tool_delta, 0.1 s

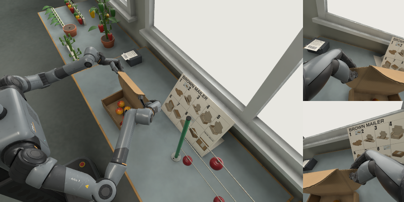R 1 892 657, -38 64 66, 92 18 36, 0, tips 16 38 123, 24 52 123, 6 58 125, -14 67 121. L -186 896 901, 53 65 -55, -59 -18 -79, 0, tips 16 -38 123, 24 -51 125, 6 -55 124, -14 -59 121. Base. Camera 1895, 1 80 60, 100 -2 0

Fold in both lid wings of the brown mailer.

R497489497491500508499t502514495i499493497m500493497r500498499 L501505501504500497501t504476489i499515493m500507497r500503499 B500500500
